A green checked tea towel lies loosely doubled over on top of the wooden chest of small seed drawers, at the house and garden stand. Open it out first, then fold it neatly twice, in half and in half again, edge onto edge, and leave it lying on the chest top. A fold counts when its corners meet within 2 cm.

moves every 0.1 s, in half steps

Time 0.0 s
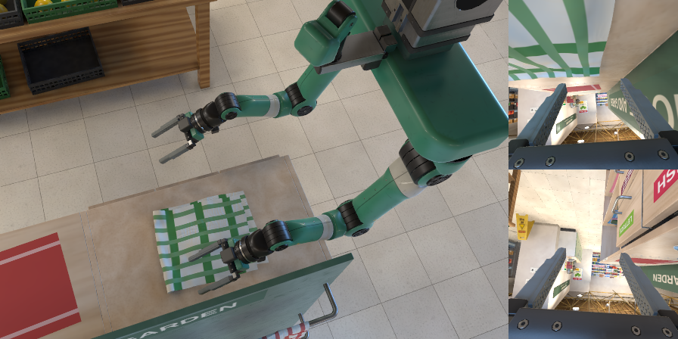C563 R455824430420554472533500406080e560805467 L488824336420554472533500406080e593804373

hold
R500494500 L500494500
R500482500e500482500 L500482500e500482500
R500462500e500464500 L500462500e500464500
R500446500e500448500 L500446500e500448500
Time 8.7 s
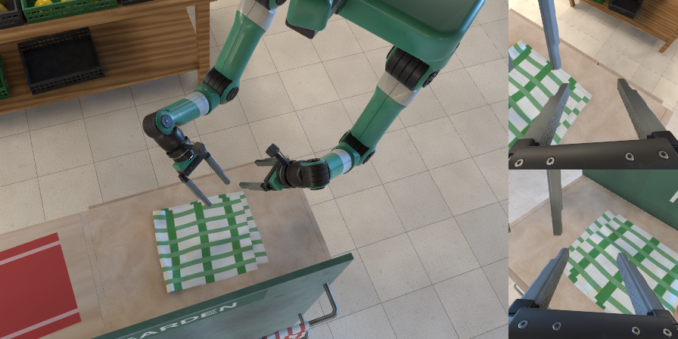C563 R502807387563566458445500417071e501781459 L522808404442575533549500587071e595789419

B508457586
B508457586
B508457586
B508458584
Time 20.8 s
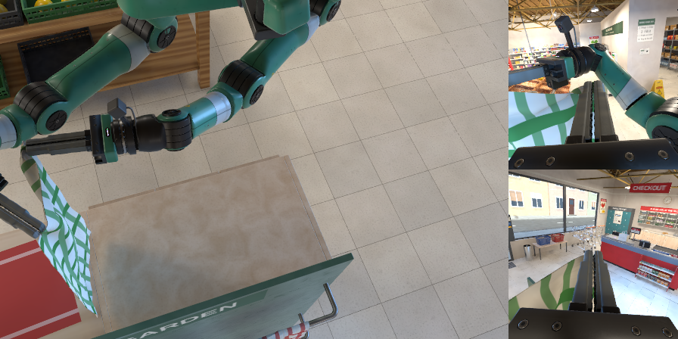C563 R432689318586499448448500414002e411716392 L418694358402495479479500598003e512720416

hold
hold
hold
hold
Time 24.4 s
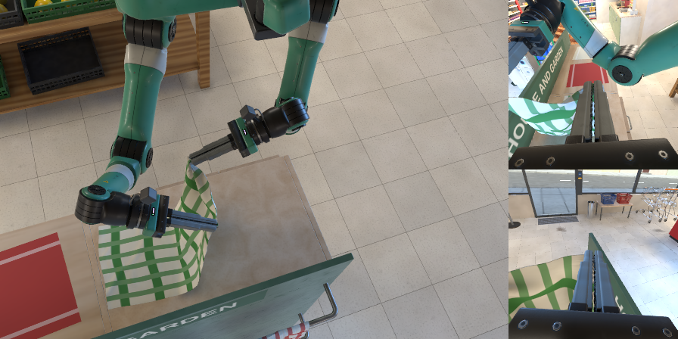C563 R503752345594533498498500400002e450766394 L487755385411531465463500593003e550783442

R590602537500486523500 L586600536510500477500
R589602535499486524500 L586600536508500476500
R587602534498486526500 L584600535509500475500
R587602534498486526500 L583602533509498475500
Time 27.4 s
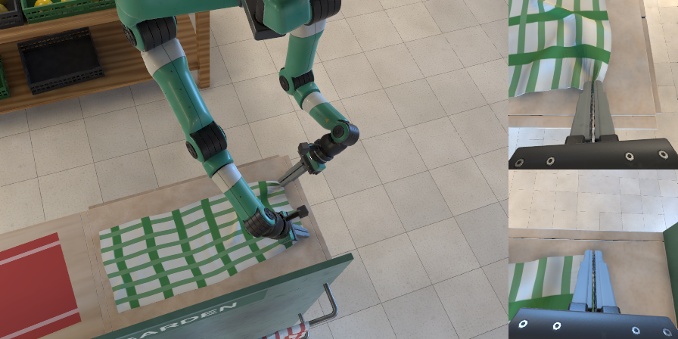C563 R565833370560578516526500404002e493767406 L548833410439575473460500592003e556792477

R501504496500500500513 L499504504500500500512
R500502493 L497504508
R502502491500500500514 L495502509501500498508
R502502491 L494502511
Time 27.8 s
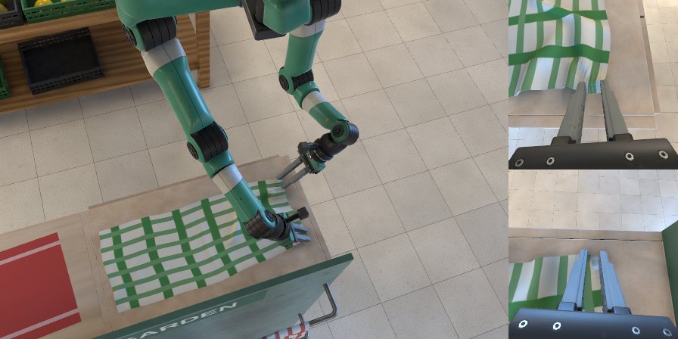C563 R566833369560578516527500404021e494765404 L548833410439575473460501592022e556792478

R502504491500500500507 L494502511500500500507
R501504488 L495502514500500500500
R503504490 L493502515
R502504491 L492502517
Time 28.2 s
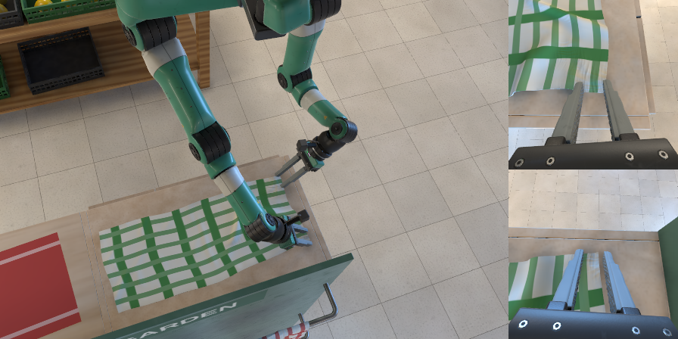C563 R566833368561578517527500404029e496761401 L547833412439575473460501592029e555792480

L491502521
R500504497 L491502525
L489502527
L491502525
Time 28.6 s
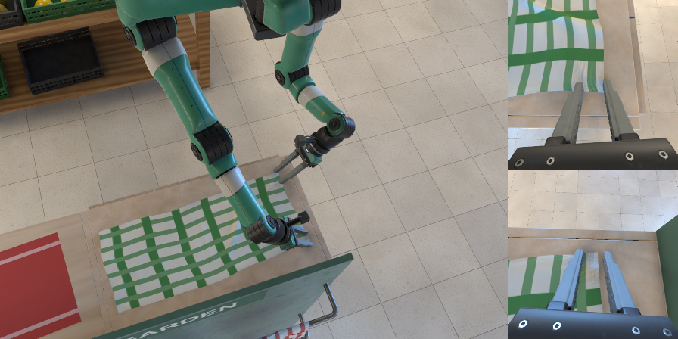C563 R567833367561578517527500404029e497758400 L546833416440575473460501592029e553792483

R498504499499502502500 L491502521
R498502499 L495504514
R500500497499504502500 L497504508
R502500491499508502500
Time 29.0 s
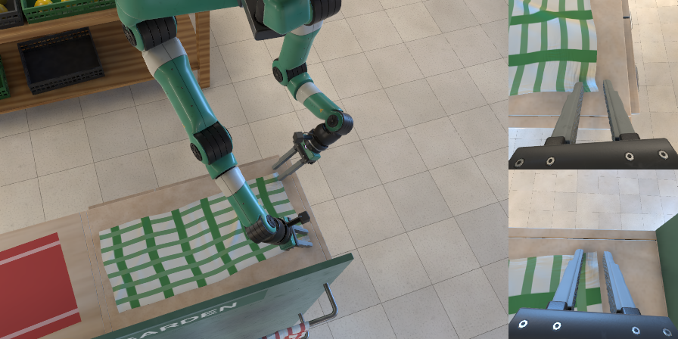C563 R567833367560578516526500403029e496760400 L545833418440575473460501592029e551792485

R505500484500516500500
R508500476498524499500
R509500475500528497500
R508500476500526497500
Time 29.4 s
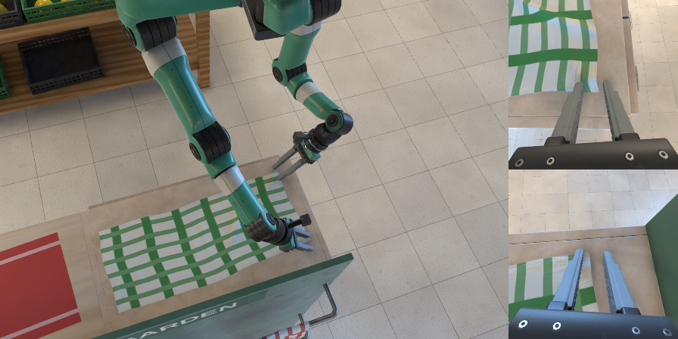C563 R568833364562578509515500401028e495763403 L545833418440575473460501592029e551792485

R506498482500520497500 L499502502
R504494488500512500500 L499494502
R502482497500502500500 L500482500502496501500
R499464504499494502500 L501464496500490503500
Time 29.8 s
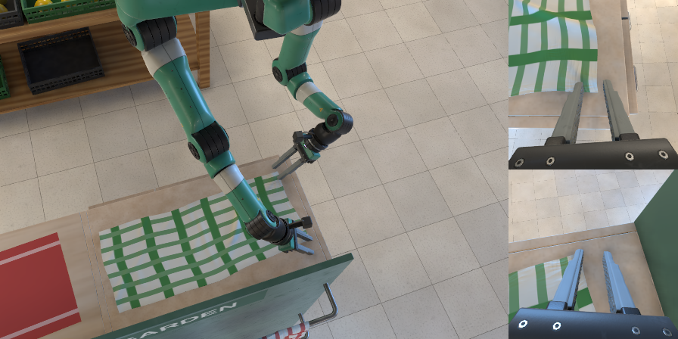C563 R568832361563577504506500400028e495765404 L545832418440575473460501592029e551792485

R496444515498484503528 L507444488498480506528
R492426527499476504500 L509424479495472509500
R488418536501472506540 L515416471494468511540
R486422542501472506540 L515420464493470510533
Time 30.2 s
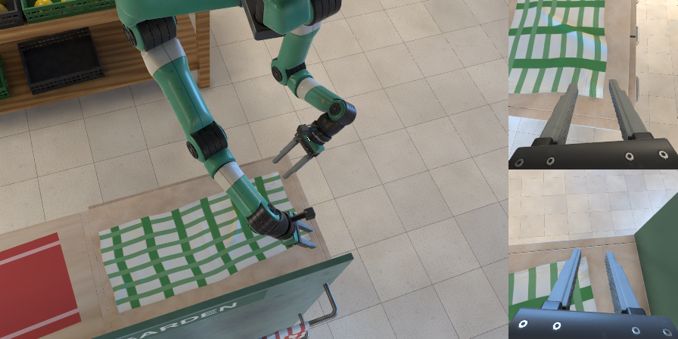C563 R567821365561579510517499401043e493767406 L546821415441572463447500585053e551791485

R486438542501476506529 L517436465494474508500
R489456534500482503500 L512454471495482506500
R493474522500488503500 L509472482498488506500
R496488512
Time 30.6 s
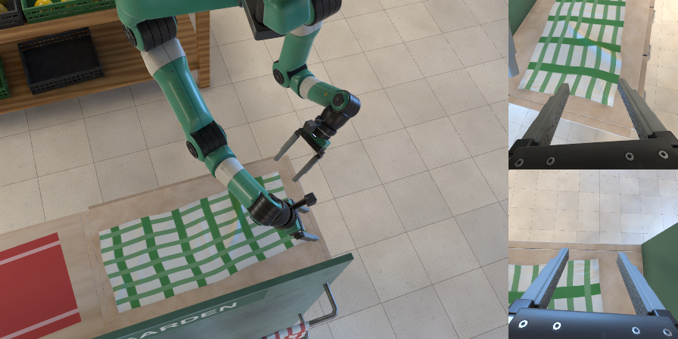C563 R565813370557580516528500404072e493768407 L548812410443569454437500578072e552792483

hold
hold
hold
R500506500501500498494 L499508502500502497494
R501516498501498498475 L495516504501504496475
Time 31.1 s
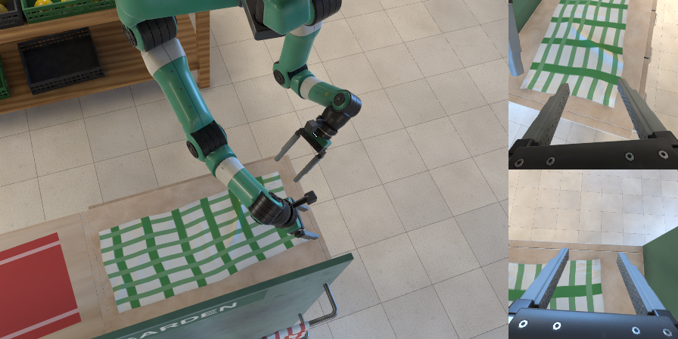C563 R565812371557580517529500404072e493768407 L549812410443568454437500577072e552792483

R501532498 L492534507504506495500
R503548500500496497461 L489550511505508494460
R503568500500496497500 L485570516507512490473
R503580500501496496500 L483580519507514488500
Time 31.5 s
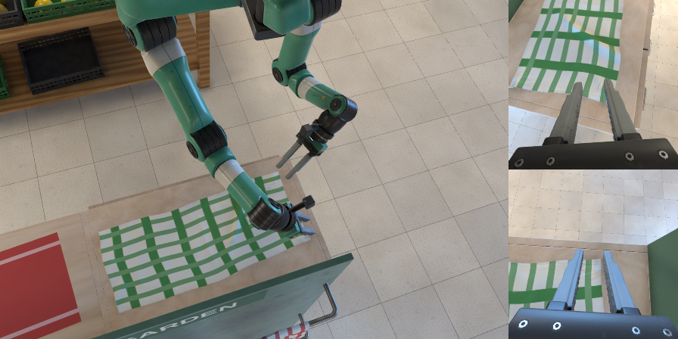C563 R566819371558580519531500405026e493767406 L547819412444571458440500580026e551791485

R504576498 L485576519507514488500
R503562500500498497500 L488564516506510489500
R501544498 L493546510505506494500
R500532500 L496532505
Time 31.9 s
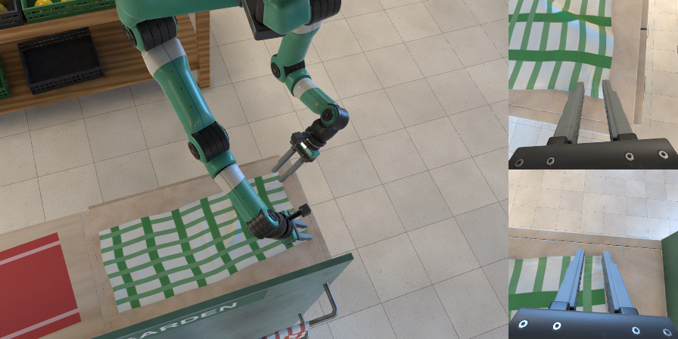C563 R566831371559578520533500405026e495764404 L545831414446576464446501584026e550791488

R498522499500500500500 L499520502
R500516500 L500516500
hold
R501504498
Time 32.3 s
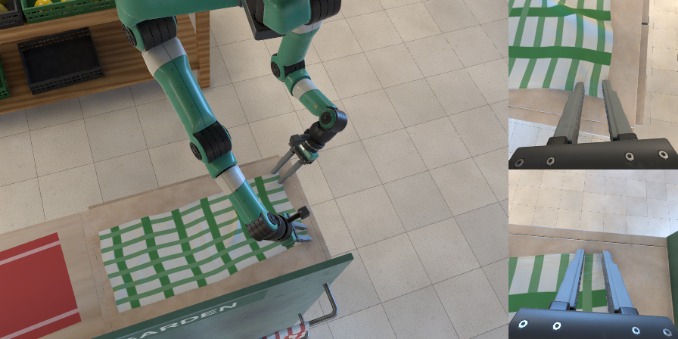C563 R566833371559578520533500405026e496761402 L545833414446576465446500584026e550791488

hold
hold
hold
R496504505499500502490 L503504500501500498490
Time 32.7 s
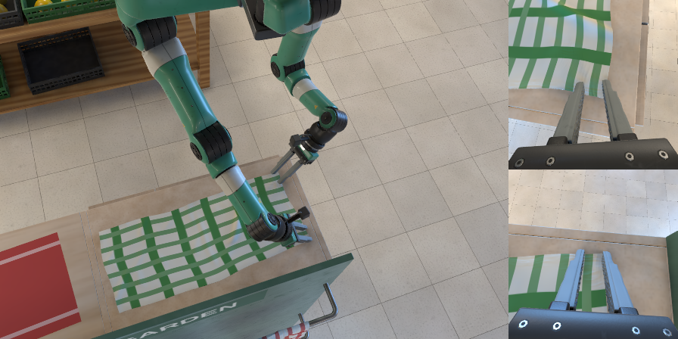C563 R566833371559578520533500405026e496761402 L545833414445576465446500584026e550791488

R495504506499500502490 L504504498501500498490
R493504510499500502490 L505504496501500498490
R494504511500500500492 L505504494503500500492
R495504514500500500492 L506504492501500498492
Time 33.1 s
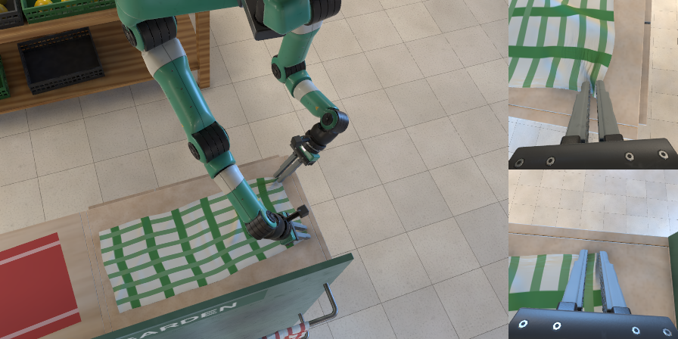C563 R566833372559578520533500406014e495764404 L546833413446576465446500584007e551791487

R495504514500500500492 L506504492
R495504514 L505504494501500498495
R496504512500500503495 L505504494
R495504509
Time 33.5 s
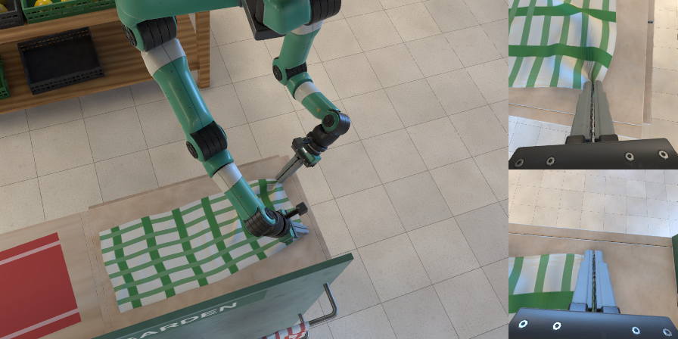C563 R565833373559578520532499405002e493768406 L546833412446577465446500584002e551791486

hold
hold
hold
R499490504503500500500 L500490497499498502500
R498470503 L500472497499498504500
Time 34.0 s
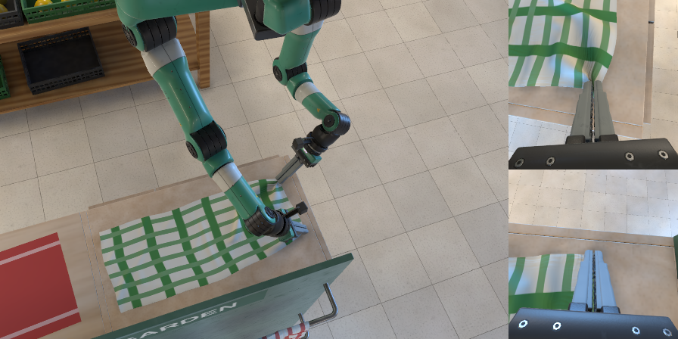C563 R565833374558579520533500405002e493768407 L546833412446576465446500584002e552792485

R497438500504500495500 L500438497493498512500
R498410496503500492500 L500410497487498520500
R495394496503500490500 L497394498481498528500
R496390495504500488500 L497392498478498536500
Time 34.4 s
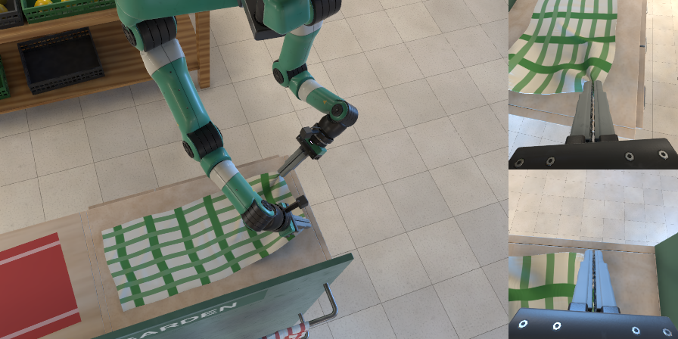C563 R564818373562576521532500405002e491770408 L546818411438567459445500583002e552792484

R494400495506500489500 L496402495475498539500
R495412494505500491500 L496412495473498542500
R495422494505500491500 L496422495471496541500
R493428492503502490500 L498428493471496541500
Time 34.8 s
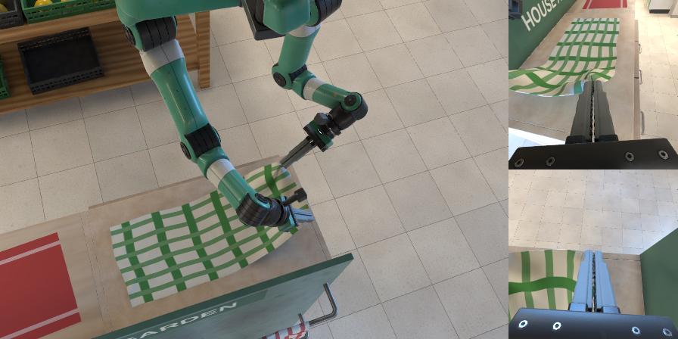C563 R563803372566572523532501405002e489770406 L546804411426544449443500582002e551792482

R493430492503502490500 L498430493472496539500
R493430492503502490500 L498430493472498539500
R495430491505502491500 L498432493472498539500
R493432490505502491500 L496432495471498541500
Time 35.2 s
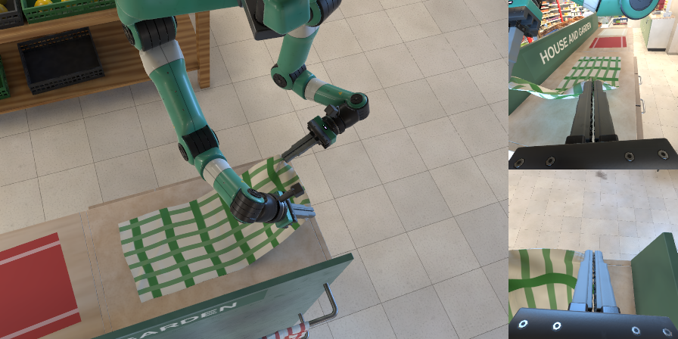C563 R562792371570567523530501405002e488769404 L545792409420518443442500581002e551792482

R493430490505502491500 L496430492471496541500
R491424488503502490500 L496426492472496539500
R488410486503502487500 L495414491472496539500
R487396485504502485500 L493400490471498538500
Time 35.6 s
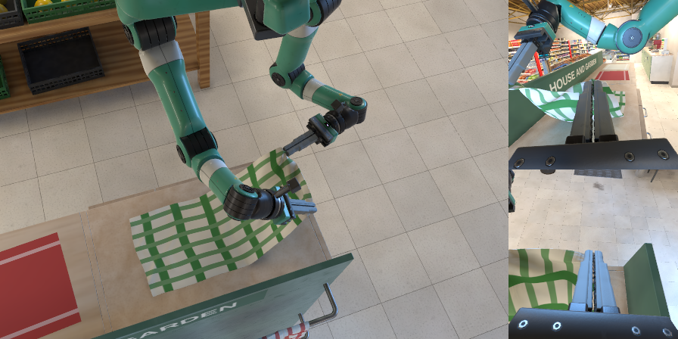C563 R561778369575562523529500404002e488766401 L544779408420490441440500580002e550792483

R485380481504504485500 L491386485474498533500
R483372479505504486500 L489374481479500527500
R483364479504506485500 L487368480489506514500
R481362478504506485500 L486366479496512505500
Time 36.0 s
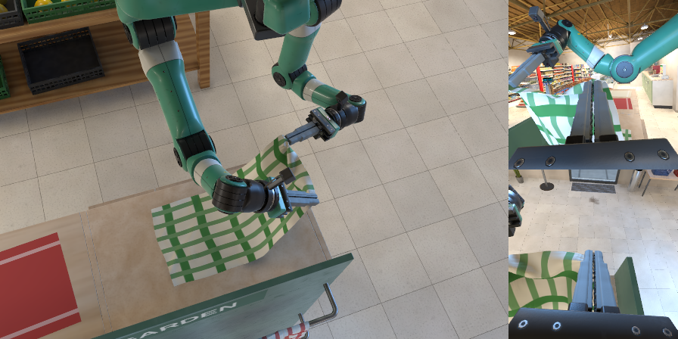C563 R558757365580555522526500403002e487759394 L543759405422474444442500581002e551792482

R484362478504506485500 L485366481502520497500
R484364478504506488500 L485366481506526492500
R485364481504506488500 L485366481508532486500
R485364481503508490500 L485366481509536482500
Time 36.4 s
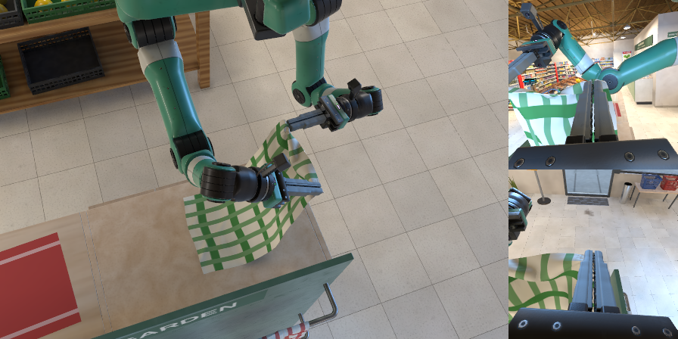C563 R555734362585549520522501403002e486747387 L540736402413480456455500589002e565791467

R486364482503508490500 L486368482509538479500
R488366483503508490500 L487368485509538479500
R488366486501508488500 L488368486507534478500
R490366490501508488500 L489368489507530478500
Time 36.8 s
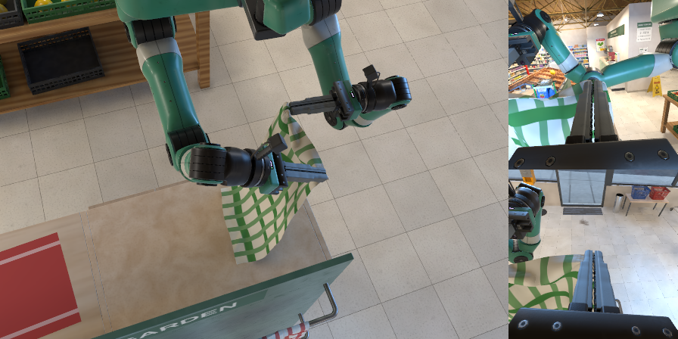C563 R553711359588544516518500402002e485733381 L538714399403494475475500597002e584775439

R493368492500508490500 L492370491504524478500
R495376494502508491500 L495378494503520482500
R498400496500506493500 L497402498503512487500
R500428497502506494500 L497430498502508491500
